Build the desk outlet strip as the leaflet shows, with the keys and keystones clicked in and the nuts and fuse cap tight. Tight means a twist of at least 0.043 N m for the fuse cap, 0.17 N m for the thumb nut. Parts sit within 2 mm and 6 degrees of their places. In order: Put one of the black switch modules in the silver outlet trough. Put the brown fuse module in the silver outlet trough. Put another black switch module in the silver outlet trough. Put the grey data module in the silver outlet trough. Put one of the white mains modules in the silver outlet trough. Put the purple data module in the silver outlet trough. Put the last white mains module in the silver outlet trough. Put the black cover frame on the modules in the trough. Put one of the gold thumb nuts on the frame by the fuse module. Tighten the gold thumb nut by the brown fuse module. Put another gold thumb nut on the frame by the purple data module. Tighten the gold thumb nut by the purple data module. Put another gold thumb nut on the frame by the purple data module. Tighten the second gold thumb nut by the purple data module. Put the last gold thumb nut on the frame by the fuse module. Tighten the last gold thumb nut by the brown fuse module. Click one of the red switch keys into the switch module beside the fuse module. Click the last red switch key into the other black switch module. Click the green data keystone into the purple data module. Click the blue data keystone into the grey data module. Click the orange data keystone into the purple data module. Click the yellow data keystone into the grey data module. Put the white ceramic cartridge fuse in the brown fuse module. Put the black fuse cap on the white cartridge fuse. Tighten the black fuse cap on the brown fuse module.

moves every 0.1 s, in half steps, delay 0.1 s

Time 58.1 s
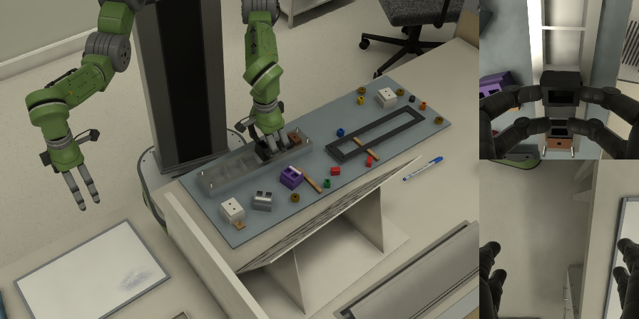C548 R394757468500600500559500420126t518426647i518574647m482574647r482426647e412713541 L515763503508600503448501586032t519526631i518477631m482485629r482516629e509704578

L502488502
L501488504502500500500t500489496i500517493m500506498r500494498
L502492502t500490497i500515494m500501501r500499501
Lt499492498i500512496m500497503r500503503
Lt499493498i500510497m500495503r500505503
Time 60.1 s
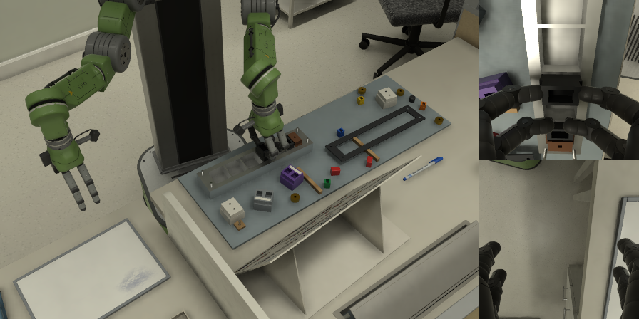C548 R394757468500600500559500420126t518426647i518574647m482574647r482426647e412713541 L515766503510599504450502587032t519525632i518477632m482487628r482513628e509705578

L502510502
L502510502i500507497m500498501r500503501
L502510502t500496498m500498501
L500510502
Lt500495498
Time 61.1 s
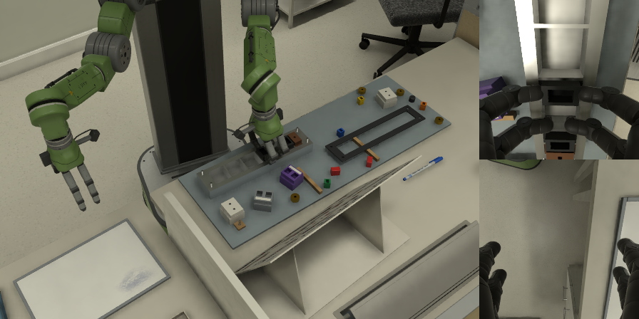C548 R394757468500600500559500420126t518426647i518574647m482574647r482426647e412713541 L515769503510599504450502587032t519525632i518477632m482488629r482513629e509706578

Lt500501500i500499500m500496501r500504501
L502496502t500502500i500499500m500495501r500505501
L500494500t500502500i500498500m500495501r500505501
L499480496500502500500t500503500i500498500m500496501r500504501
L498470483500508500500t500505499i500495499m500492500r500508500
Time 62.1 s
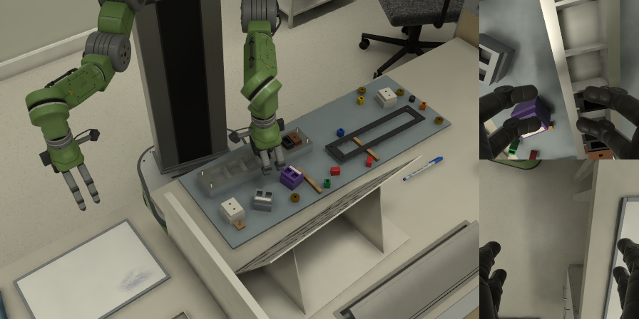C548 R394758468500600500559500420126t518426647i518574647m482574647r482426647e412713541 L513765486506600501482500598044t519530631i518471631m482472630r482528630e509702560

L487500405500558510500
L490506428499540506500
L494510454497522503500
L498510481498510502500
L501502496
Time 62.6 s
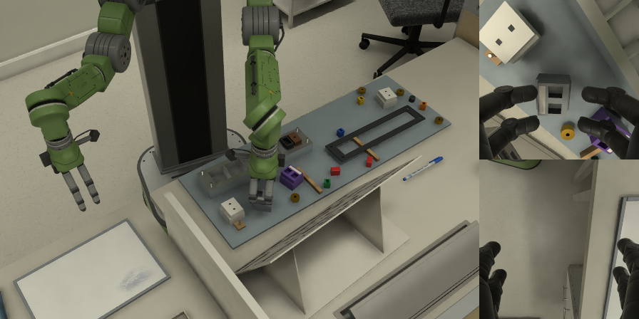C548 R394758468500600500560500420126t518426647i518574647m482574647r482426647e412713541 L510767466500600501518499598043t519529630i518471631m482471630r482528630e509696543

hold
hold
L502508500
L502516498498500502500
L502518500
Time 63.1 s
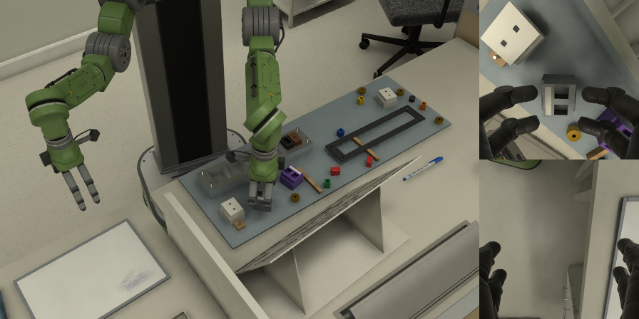C548 R394757468500600500559500420126t518426647i518574647m482574647r482426647e412713541 L510768466500600500519500598043t519529630i518471631m482471630r482528630e510697543

L502516502
L502512502
L500508502
L500504502
hold
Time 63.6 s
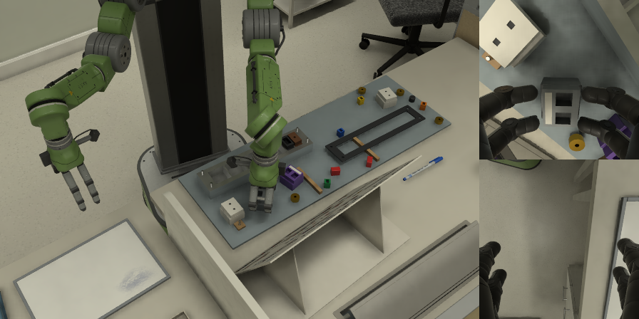C548 R394757468500600500559500420126t518426647i518574647m482574647r482426647e412713541 L510772466500600499519501598043t519529630i518471631m482471630r482528630e510698543

hold
Lt500495500i500503499m500503500r500498500
Lt500493500i500505499m500505500r500496500
Li500505500
Li500505500m500505500r500496500
Lt500502499i500502499m500502499r500498499
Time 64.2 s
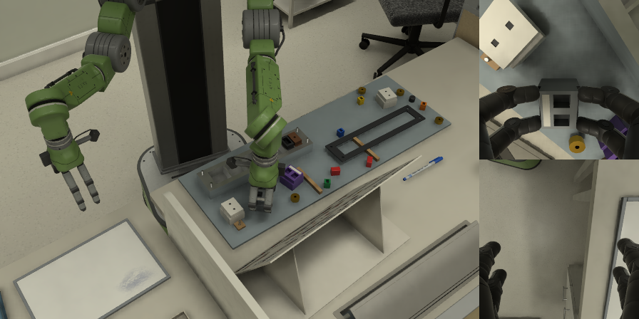C548 R394757468500600500559500420126t518426647i518574647m482574647r482426647e412713541 L510772466500600499519501598034t519524631i518474631m482475631r482526630e510698543

L501500504t500498498i500508497m500508497r500493497
Lt500494496i500513494m500513494r500487494
Lt500491497i500514494m500514494r500486494
Li500512495
Lm500512495
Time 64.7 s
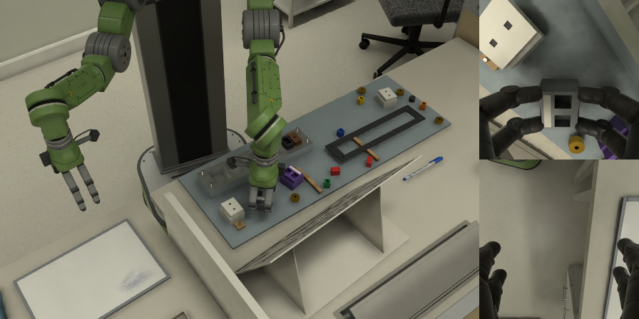C548 R394757468500600500559500420126t518426647i518574647m482574647r482426647e412713541 L510772466500600499519501598032t519524630i518476629m482477630r482525629e510698543

hold
L500496502500502500500
L500484502500512500500
L499470504500526500500
L495462511500544500500
L492464517500560500500
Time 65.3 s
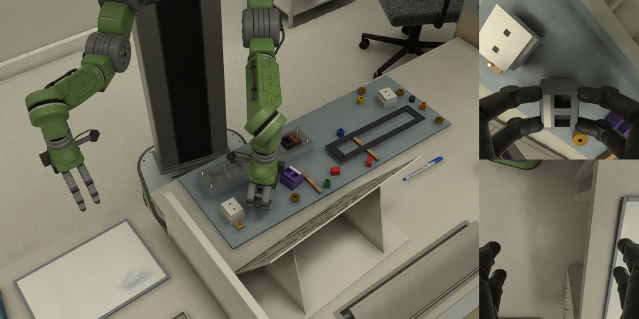C548 R394758468500600500559500420126t518426647i518574647m482574647r482426647e412713541 L510767466500600499536501593032t519524630i518476629m482477630r482525629e509697544

L487470522500566500500
L486476524500568500500e494514517
L486482526500568500500e494516517
L484488525500568500500e494514517
L485490523500568500500e495512515
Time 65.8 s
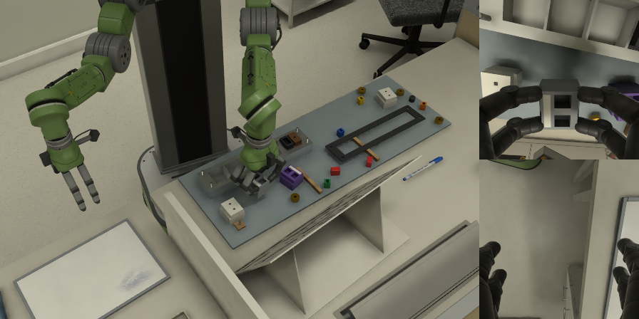C548 R394757468500600500560500420126t518426647i518574647m482574647r482426647e412713541 L506762472500600499582501557032t519524630i518476629m482477630r482524629e508701550

Re500500498 L484494525502568500500e495514515
L486494526502566498500
L484496525502566500500
L484496525500568500500
L484496525500568500500
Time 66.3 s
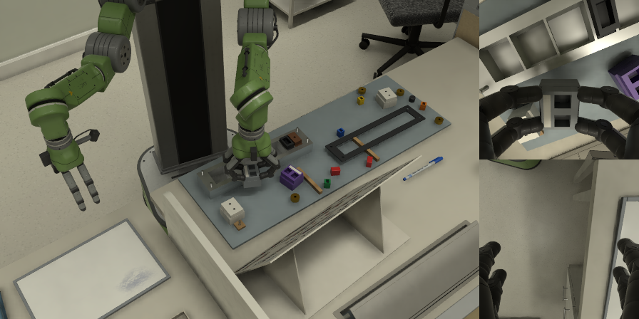C548 R394757468500600500559500420126t518426647i518574647m482574647r482426647e412713541 L502761477499600500600501500032t519524630i518476629m482477630r482524629e506705555

L484498527500568500500
L484498527500568500500
L483498529500568500500
L481498529500568500500
L479498530500568500500
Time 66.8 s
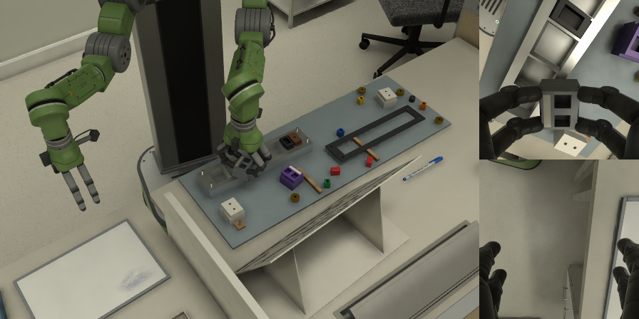C548 R394757468500600500559500420126t518426647i518574647m482574647r482426647e412713541 L497760484500600500582500442032t519524630i518476629m482477630r482524629e505709561

L478498534502564500500
L481502531502552500500
L484506525500538500500
L492506517500522500500
hold
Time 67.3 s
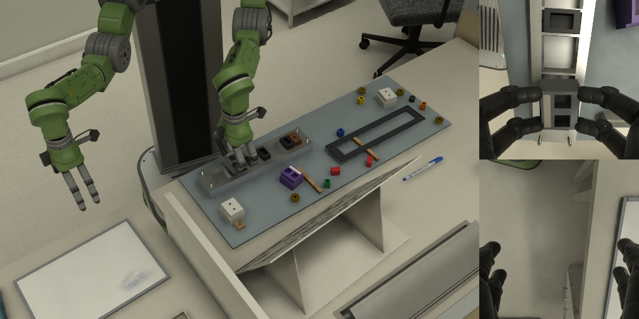C548 R394757468500600500559500420126t518426647i518574647m482574647r482426647e412713541 L492761490500600500551500414032t519524630i518476629m482477630r482524629e504712566

hold
hold
hold
L502500500499500496500
L502502500
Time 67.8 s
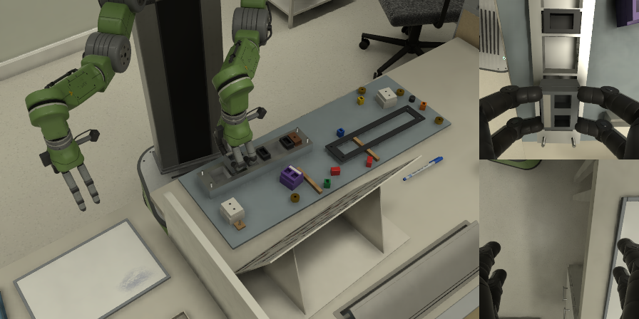C548 R394757468500600500559500420126t518426647i518574647m482574647r482426647e412713541 L493762490501600500551500414032t519524630i518476629m482477630r482524629e504712566

L500506502498502498500
L502508502
L502510502
L502510502
L502510502
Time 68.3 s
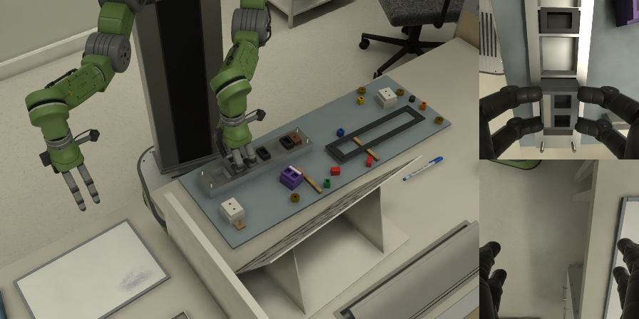C548 R394757468500600500559500420126t518426647i518574647m482574647r482426647e412713541 L493764490502600500550499413032t519524630i518476629m482477630r482524629e503713566

L502508502
L502512502
L502516502
L502494500
hold
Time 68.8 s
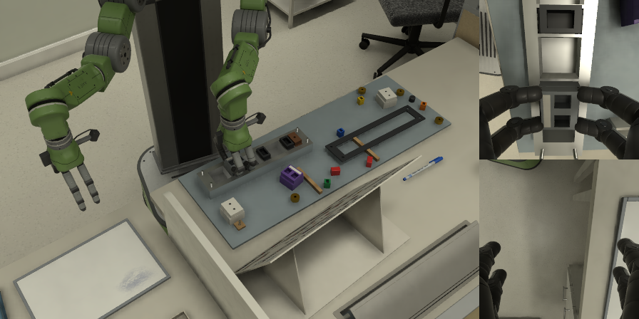C548 R394758468500600500559500420126t518426647i518574647m482574647r482426647e412713541 L493766490502600500550499413032t519524630i518476629m482477630r482524629e503713566

hold
hold
hold
hold
L502496502
L502492502
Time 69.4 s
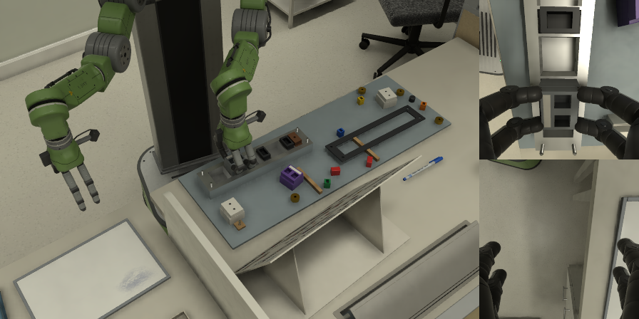C548 R394758468500600500559500420126t518426647i518574647m482574647r482426647e412713541 L493764490502600500550499413032t519524630i518476629m482477630r482524630e503713566

L500488502
L500486502
L501488504
L501492504
hold
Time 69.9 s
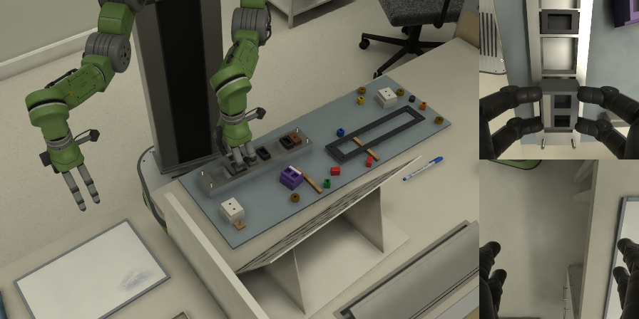C548 R394757468500600500559500420126t518426647i518574647m482574647r482426647e412713541 L493762490502600500550499413032t519524630i518476629m482477630r482524630e503712566

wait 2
L502500500
L502502502498500498500
L502506502499500496500
L502508502
L502508502
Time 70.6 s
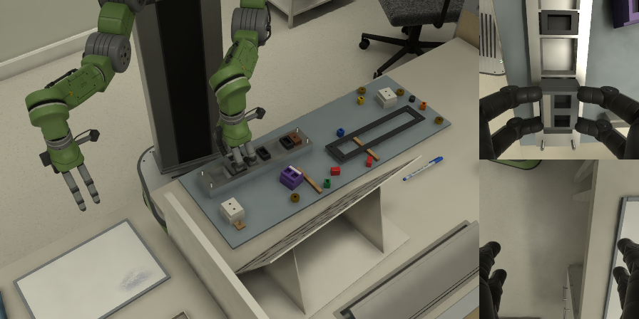C548 R394757468500600500559500420126t518426647i518574647m482574647r482426647e412713541 L493763490504600499550498413032t519524630i518476629m482477630r482524630e503712566

L502510502
L502510502
L502510502
L502514502
L502516502
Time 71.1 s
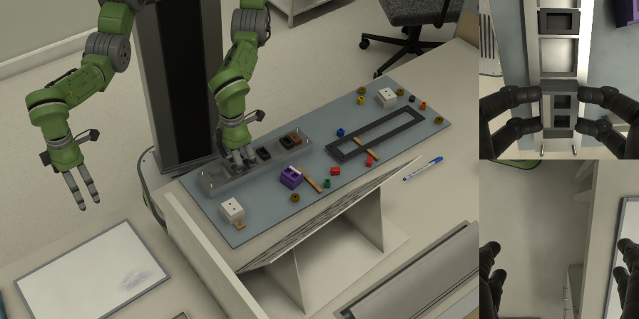C548 R394757468500600500559500420126t518426647i518574647m482574647r482426647e412713541 L493765490504600499550497413032t519524630i518476629m482477630r482524629e503713566

L502512500
L502508502
L502508502
L502510502
L502510502
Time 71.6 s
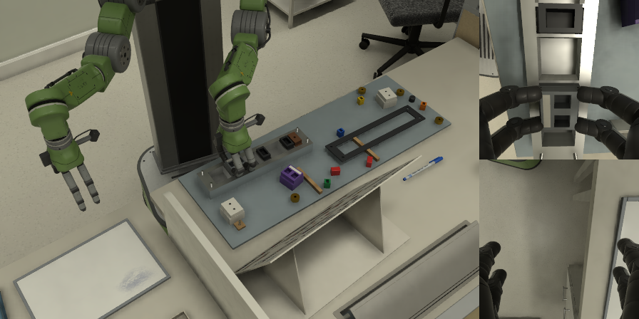C548 R394757468500600500560500420126t518426647i518574647m482574647r482426647e412713541 L493768490504600499550498413032t519524630i518476629m482477630r482524629e503714566

L502510502
L502508502
hold
hold
L502498502t500494497i500509497m500509497r500490497
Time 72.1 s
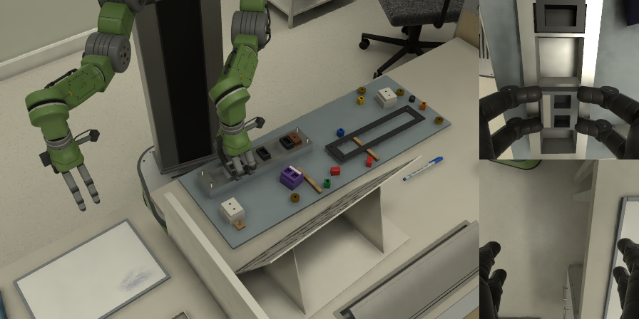C548 R394757468500600500559500420126t518426647i518574647m482574647r482426647e412713541 L493770490504600499550498414032t519524630i518476629m482477629r482524629e503715567

Lt500498499i500503499m500503499r500496499
L502496502t500501500i500499500m500500501r500501500
L500492500500498500500t500501500m500499500
L499476494500492500500t500502500i500499500m500499500r500502500
L500462484500480500500t500502500i500498500m500498500r500502500
L500466465498456502500t500503500i500497500m500498500r500502500
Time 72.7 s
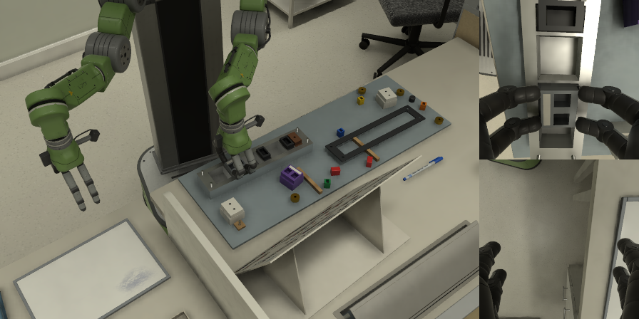C548 R394757468500600500560500420126t518426647i518574647m482574647r482426647e412713541 L493766489504600500555498417037t519526630i518474630m482472631r482526630e503713565

L497484448500432502500i500498500m500500499
L496496444500422502500m500499499
L497498448500420502500m500499500
L498498454498420502500r500501500
L496496456498418502500m500499501r500501501
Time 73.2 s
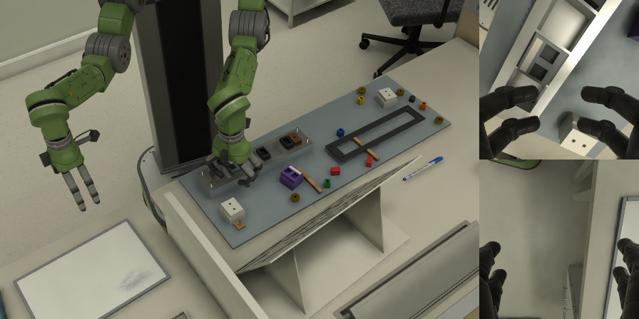C548 R394758468500600500560500420126t518426647i518574647m482574647r482426647e412713541 L492764475502600502595499468041t519529630i518472630m482472630r482528630e502704551

L496496454498418502500
L498498452498420502500i500499500
L497498448496420501500
L498500446496424499500
L496508454496440499500
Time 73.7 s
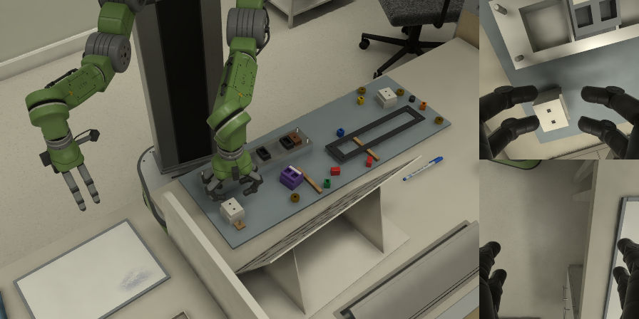C548 R394757468500600500559500420126t518426647i518574647m482574647r482426647e412713541 L491764464500600501595499532042t519529630i518471630m482471631r482529631e501696541

L497516467498458502500
L500514484498478502500
hold
hold
hold
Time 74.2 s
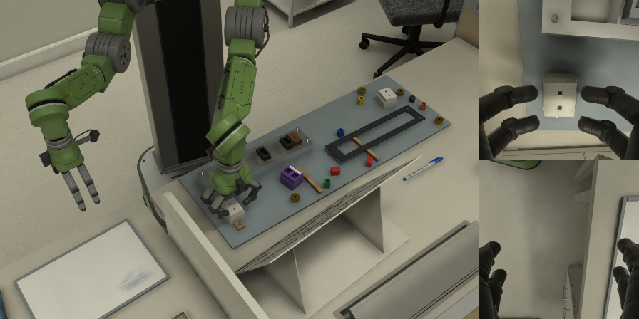C548 R394757468500600500560500420126t518426647i518574647m482574647r482426647e412713541 L490767457500600501583499555042t519529630i518471630m482471631r482529631e500689532

hold
L501508504
L501516504498500500500
L501518504
L502516502
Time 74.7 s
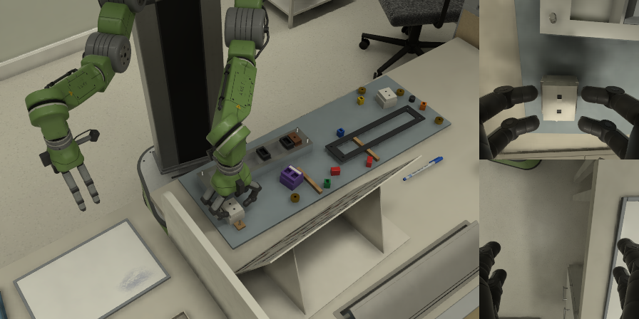C548 R394758468500600500559500420126t518426647i518574647m482574647r482426647e412713541 L490770457500600500583500555042t519529630i518471630m482471631r482529631e500691533

L502512502
L501510504
hold
L501502504
hold
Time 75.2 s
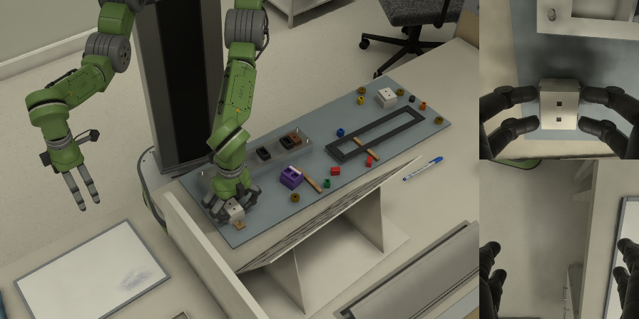C548 R394757468500600500559500420126t518426647i518574647m482574647r482426647e412713541 L490772457500600500583500555042t519529630i518471630m482471631r482529631e500691532

Lt499497501i500502501m500503500r500497500
Lt499495501i500508501m500505500r500495500
Lt500495500i500510500m500505500r500495500
Li500505500m500505500r500495500
Lt500502499i500502499m500501500r500499500
Lt500498498i500508496m500506497r500493497
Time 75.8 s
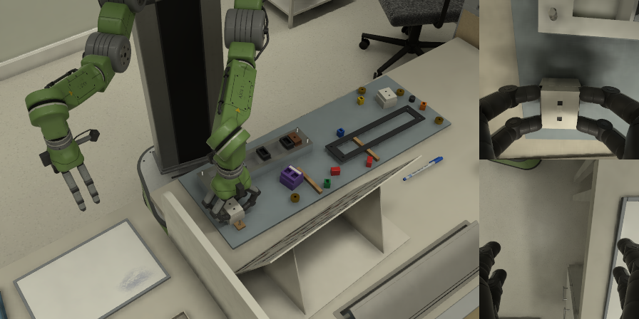C548 R394757468500600500559500420126t518426647i518574647m482574647r482426647e412713541 L490772457500600500583500555035t519525631i518474632m482475631r482525631e500691532

Lt500494496i500513493m500511494r500488494
L502500502t500490496i500516492m500515493r500484492
Li500513494m500514494r500485493
Lt500492497i500512495m500513495
hold
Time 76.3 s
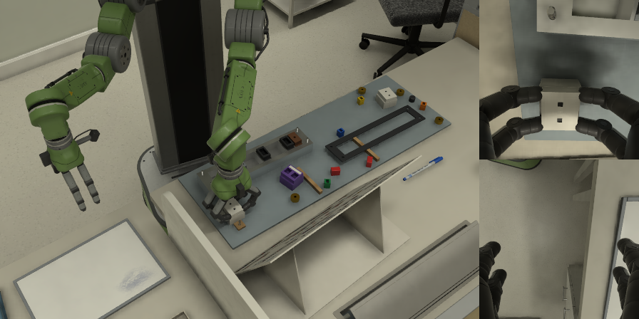C548 R394757468500600500559500420126t518426647i518574647m482574647r482426647e412713541 L490773457500600500583500555032t519525630i518477629m482477629r482524630e500691532

hold
Li500513495
L501496504
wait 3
L501480504500492502500
L502460509500482502500
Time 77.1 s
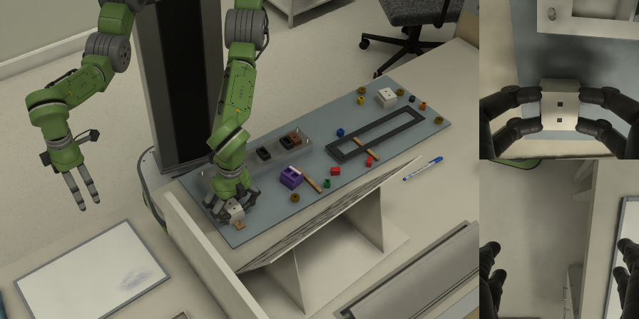C548 R394757468500600500559500420126t518426647i518574647m482574647r482426647e412713541 L490772457500600500583500555032t519525630i518477630m482477629r482524630e500691533

L506440520500464500500e506508526
L511436535500450500500
L516446549500440500500
L520462558502436500500
L519478560502434500500
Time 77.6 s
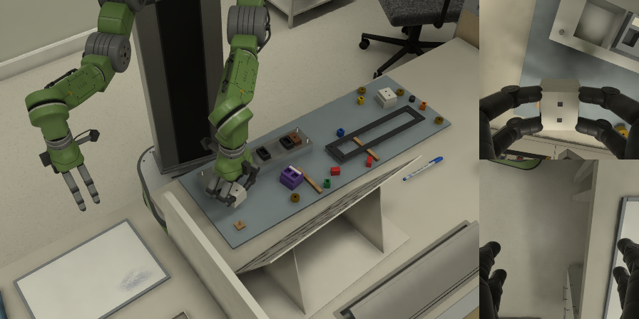C548 R394758468500600500559500420126t518426647i518574647m482574647r482426647e412713541 L492760463500600498560501580032t519525630i518477630m482477629r482524630e502694541

L519486560502434500500
L519494562504434501500
L521496562504434501500
L521500562502436500500
L522500564502436500500
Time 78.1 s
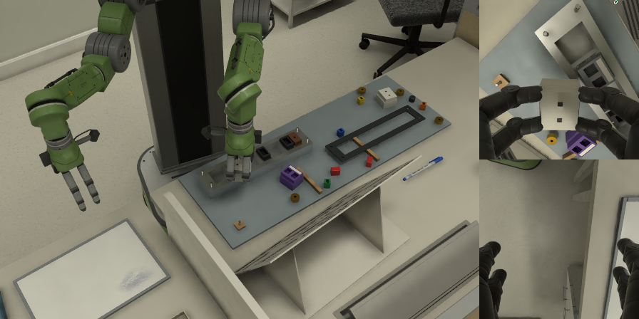C548 R394758468500600500559500420126t518426647i518574647m482574647r482426647e412713541 L497756479500600499501501600032t519525630i518477630m482477629r482524630e505697559

L523504571502434500500
L523508573502438500500
L519522560502452500500
L514530540502466498500
L508524520502482498500
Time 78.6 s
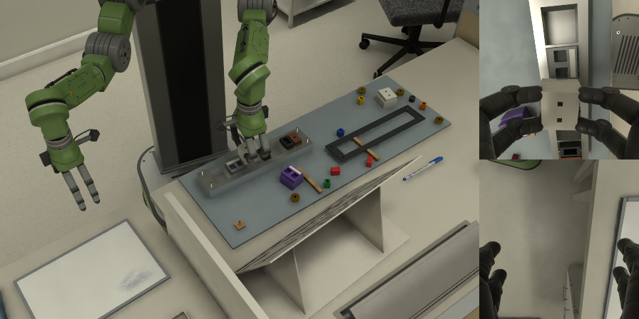C548 R394757468500600500559500420126t518426647i518574647m482574647r482426647e412713541 L502758494500600499456501590032t519525630i518477630m482477629r482524630e507698572

L502510509i501512496
hold
hold
L500500500500500502500
L500504500501498504500
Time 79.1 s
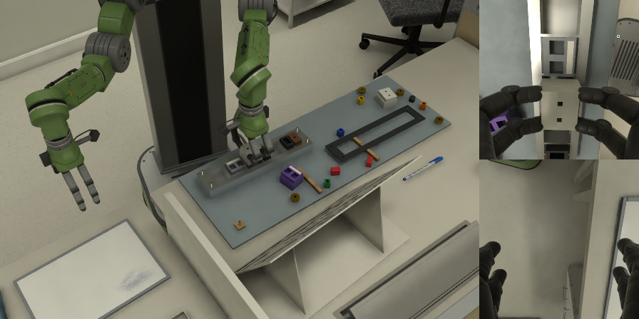C548 R394757468500600500560500420126t518426647i518574647m482574647r482426647e412713541 L503761497500600500449500586032t519525630i518477630m482477629r482524630e507699574

L502508500
L502510502
L502508502
hold
L500500502498500500500
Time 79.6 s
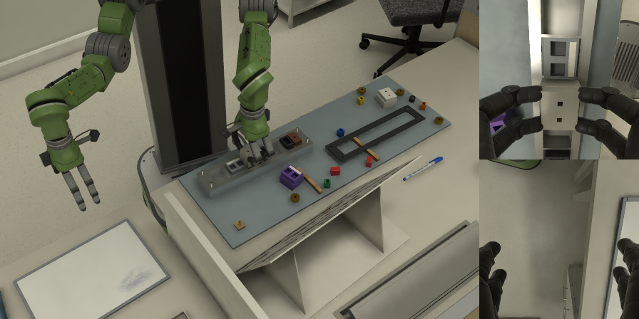C548 R394757468500600500559500420126t518426647i518574647m482574647r482426647e412713541 L503763496498600501448498585032t519525630i518477630m482477629r482524630e508700573

hold
hold
L502498502
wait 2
L503502503
L503504505
L501508504
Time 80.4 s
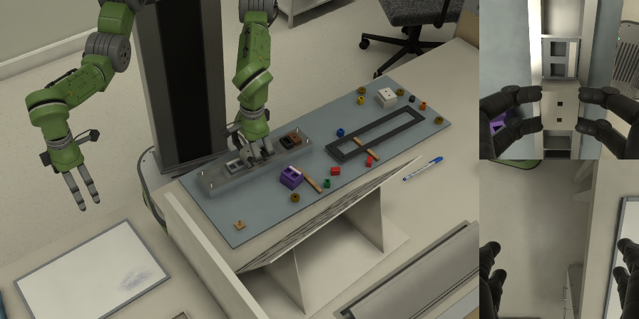C548 R394757468500600500559500420126t518426647i518574647m482574647r482426647e412713541 L503764496499600500448499585032t519525630i518477630m482477629r482524630e508700573

L502508502
L502510502
L502510502
L500510502
L500510502
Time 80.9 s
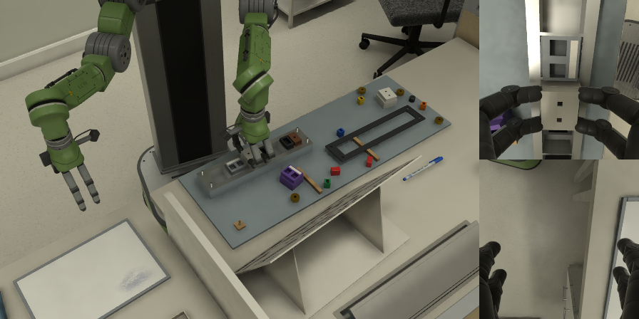C548 R394758468500600500559500420126t518426647i518574647m482574647r482426647e412713541 L503766497499600500448499585032t519525630i518477630m482477629r482524629e508701573

L502510502
L502508502
L502508502
L500510502
L500510502
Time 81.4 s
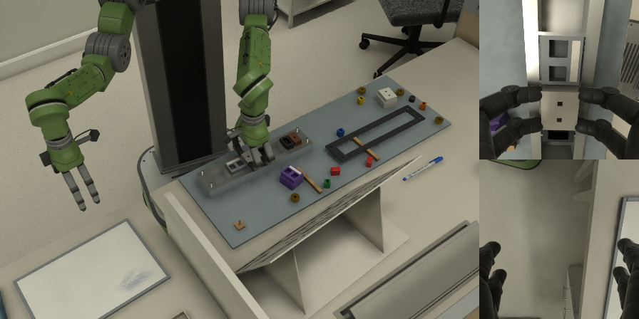C548 R394757468500600500559500420126t518426647i518574647m482574647r482426647e412713541 L503769497499600500448499585032t519525630i518477630m482477629r482524629e508702573

L502506502
L502502502i501513495m501514494r501485493
hold
hold
L502500502500498502500
Lt500495498i501510496m501511496r501489495
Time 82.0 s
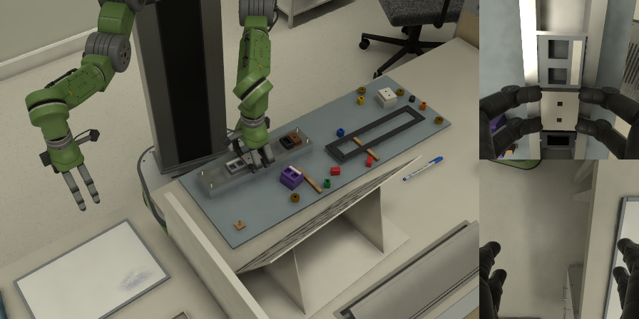C548 R394757468500600500559500420126t518426647i518574647m482574647r482426647e412713541 L503771497499600500448499585032t519525630i518477630m482477629r482524629e508703573

L502498502t500498499i500504499m500504499r500496499
Lt500501500i500499500m500500501r500500501
L500496502t500501500m500499500r500501500
L502492502500502500500t500502500i500498500m500498500r500501500
L508478500500510500500t500502500i500498500m500498500r500502500
